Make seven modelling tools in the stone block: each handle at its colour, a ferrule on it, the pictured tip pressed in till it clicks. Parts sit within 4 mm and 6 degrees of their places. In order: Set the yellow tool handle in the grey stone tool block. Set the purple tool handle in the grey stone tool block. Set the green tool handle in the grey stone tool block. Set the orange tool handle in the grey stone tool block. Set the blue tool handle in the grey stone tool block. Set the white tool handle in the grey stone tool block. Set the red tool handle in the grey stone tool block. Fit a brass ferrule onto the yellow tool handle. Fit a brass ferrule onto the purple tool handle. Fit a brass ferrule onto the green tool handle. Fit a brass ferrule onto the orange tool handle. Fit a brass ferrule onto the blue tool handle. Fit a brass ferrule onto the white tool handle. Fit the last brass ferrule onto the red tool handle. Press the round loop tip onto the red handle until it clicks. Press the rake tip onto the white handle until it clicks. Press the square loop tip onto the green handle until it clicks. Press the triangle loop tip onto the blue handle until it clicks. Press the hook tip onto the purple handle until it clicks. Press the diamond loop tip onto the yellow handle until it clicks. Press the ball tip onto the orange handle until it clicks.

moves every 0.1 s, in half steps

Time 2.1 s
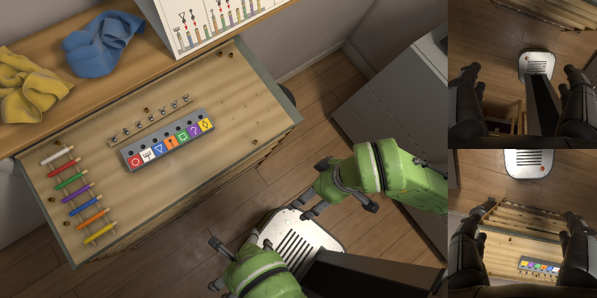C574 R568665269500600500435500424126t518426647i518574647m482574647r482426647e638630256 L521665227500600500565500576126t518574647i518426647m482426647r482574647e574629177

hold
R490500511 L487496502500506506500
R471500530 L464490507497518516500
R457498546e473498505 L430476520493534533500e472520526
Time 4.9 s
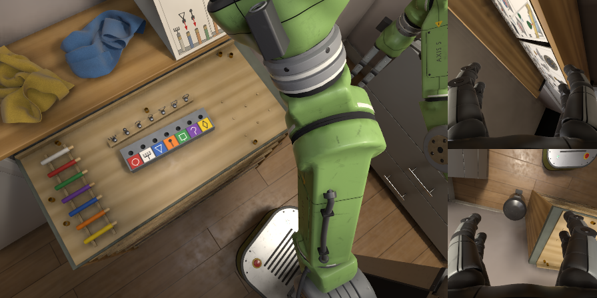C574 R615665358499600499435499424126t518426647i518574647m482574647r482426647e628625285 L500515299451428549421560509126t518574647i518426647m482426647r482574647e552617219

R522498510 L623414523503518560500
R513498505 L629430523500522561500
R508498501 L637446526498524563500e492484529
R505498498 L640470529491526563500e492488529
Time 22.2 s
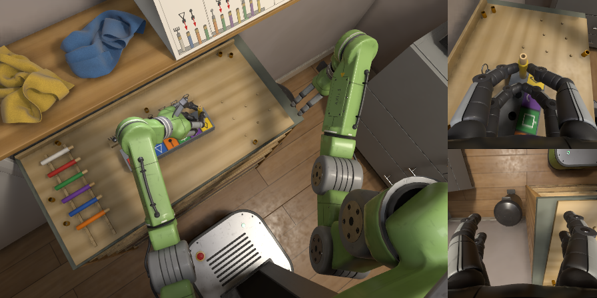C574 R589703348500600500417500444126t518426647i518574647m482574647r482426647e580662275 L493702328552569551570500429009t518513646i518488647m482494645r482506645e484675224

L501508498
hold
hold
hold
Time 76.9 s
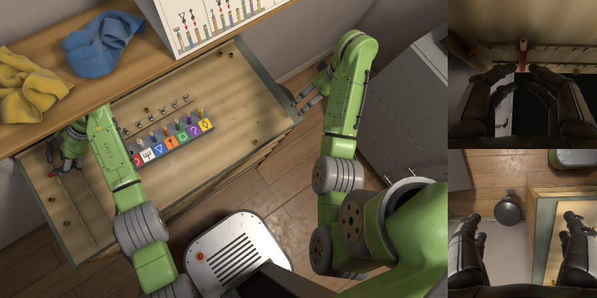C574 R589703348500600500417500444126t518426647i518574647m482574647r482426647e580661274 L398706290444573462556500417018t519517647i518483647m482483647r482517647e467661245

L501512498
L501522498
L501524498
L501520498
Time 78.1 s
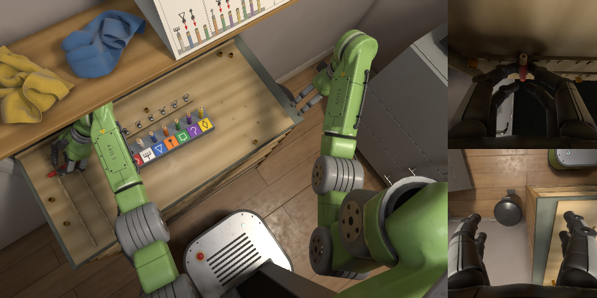C574 R589703348500600500417500444126t518426647i518574647m482574647r482426647e580661275 L398711290443573462556500417011t519514647i518487648m482488647r482512647e468663244

Li500501499m500505500r500494500
Lm500505500r500494500
Lm500505500r500495500
Lt501497499i500504499m500502499r500498499
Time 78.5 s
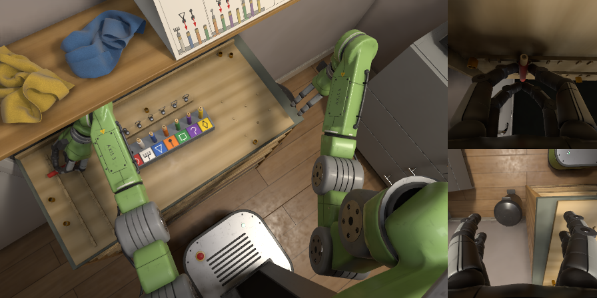C574 R589703348500600500417500444126t518426647i518574647m482574647r482426647e580661275 L398711290443573462556500417012t518515647i518487647m482492647r482506647e468663244

Lt501494498i500510497m500506497r500493496
Lt500491496i500514494m500511494r500489493
Lt500490496i500515494m500512494r500487494
Lr500488494
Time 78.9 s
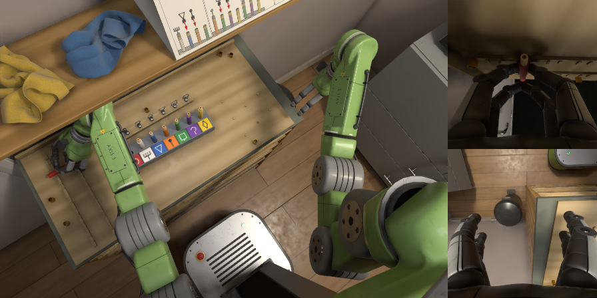C574 R589703348500600500417500444126t518426647i518574647m482574647r482426647e580661275 L398711290443573462556500417009t518514646i518489647m482494646r482505646e468663244

hold
hold
Re499498502 L501486498e499504504
L504472495
L515468486509502499500
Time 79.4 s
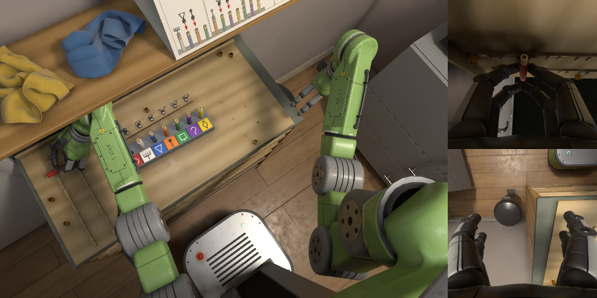C574 R588703348500600500417500444126t518426647i518574647m482574647r482426647e580661274 L399708290443573462555500417009t518514646i518489647m482494646r482505646e468664244

L532474473520504496500
L554484459535506491500
L569488452543506485500
L571484454545504480500
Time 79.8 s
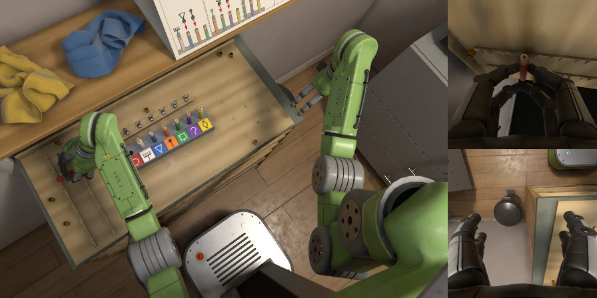C574 R589703348500600500417499444126t518426647i518574647m482574647r482426647e580661274 L409705284446583483552517416009t518514646i518489647m482494646r482505646e476672227

L565478465543502473500
L555474481540502465500
L549474493535502459500
L546474503530500455500e491478478
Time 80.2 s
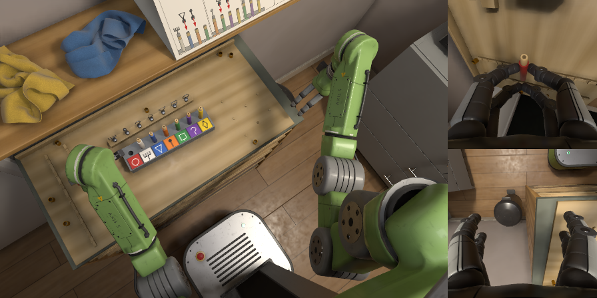C574 R589703348500600500417500444126t518426647i518574647m482574647r482426647e579661275 L422700280467594510556528422009t518514646i518489647m482494646r482505646e480672214

L542476508529500453500e486478487
L538480513529500453500
L537484515527500452500
L537486517525500452500
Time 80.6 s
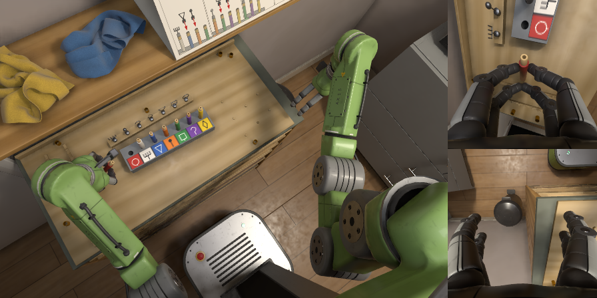C574 R589703348500600500417500444126t518426647i518574647m482574647r482426647e579661274 L432696283498596530564524427009t518514646i518489647m482494646r482505646e477668211

L533486520526500450500
L532490524526500450500i501514494
L529492527525502452500i501514494
L525496532523502453500i501514494
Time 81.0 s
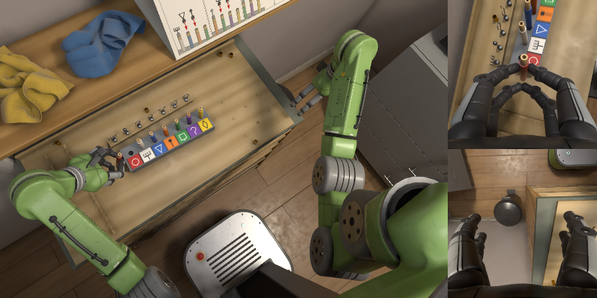C574 R589703348500600500417500444126t518426647i518574647m482574647r482426647e579661274 L440693289530584545570513430009t518514646i518489647m482494646r482505646e474665210

L521500537517504457500i502514494
L514504534511504468500i502514494
L504504527505504480500i502514494
L501502515501502490500i502514494
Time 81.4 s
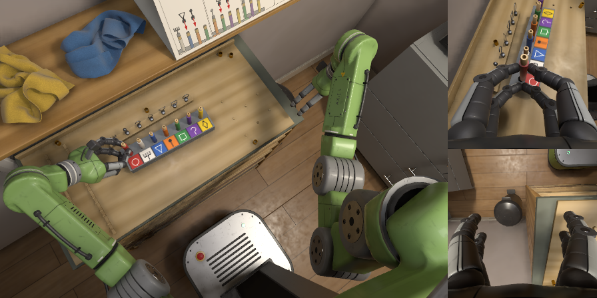C574 R588703348500600500417500444126t518426647i518574647m482574647r482426647e579661274 L443694297550570550570501428009t518514646i518489647m482494646r482505646e468663214

Li502514494
Li502514494
Li502514494
Li502514494
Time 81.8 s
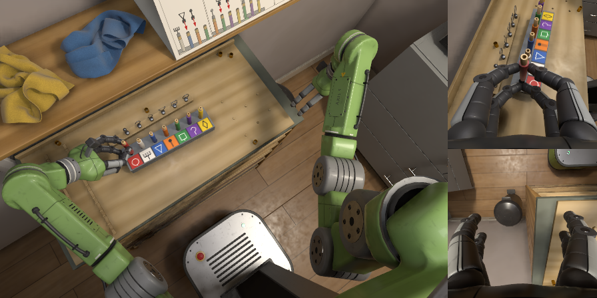C574 R589703348500600500417500444126t518426647i518574647m482574647r482426647e579661274 L443693297551569550570500428009t518514646i518489647m482494646r482505646e467663215

L495502496i502514494
L493504496503500499500i502514494
L495508496i502514494
L499510497i502514494
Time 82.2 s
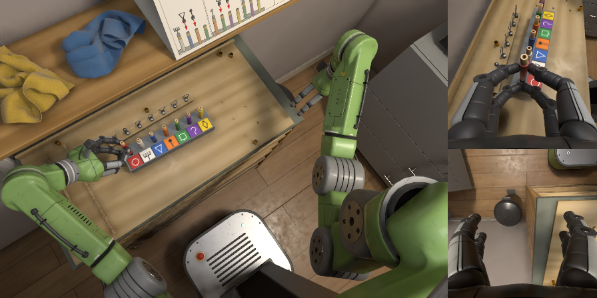C574 R588703348500600500417500444126t518426647i518574647m482574647r482426647e579661274 L442695297552569551570500428009t518514646i518489647m482494646r482505646e467664214

L501510498i502514494
L501512498i502514494
L501516498i502514494
L501520498i502514494
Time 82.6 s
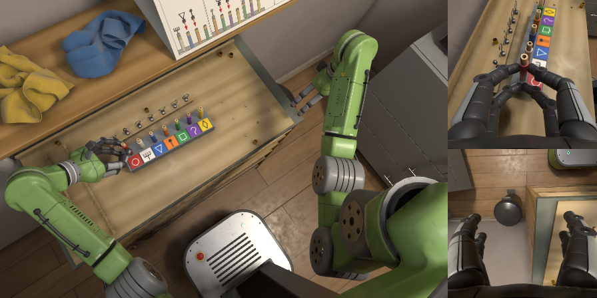C574 R589703348500600500417500444126t518426647i518574647m482574647r482426647e579661274 L442698297552569551570500428009t518514646i518489647m482494646r482505646e467665214

L501522498i503514494
L501524498i503514494
L501516498i503514494
L501508498i503514494
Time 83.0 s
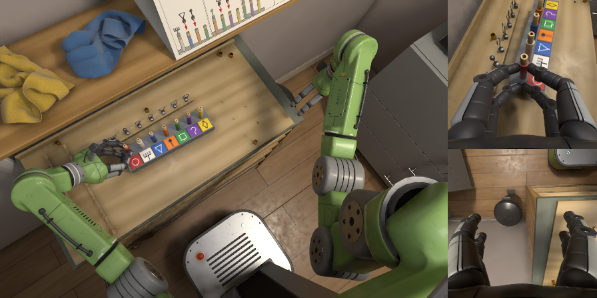C574 R588703348500600500417500444126t518426647i518574647m482574647r482426647e579661274 L442702297552569551570500428009t518514646i518489647m482494646r482505646e467667214

L501504498i503514494
Li503514494
Li503514494
Li503514494
L501498496t499489495i503516493m500514493r500486493
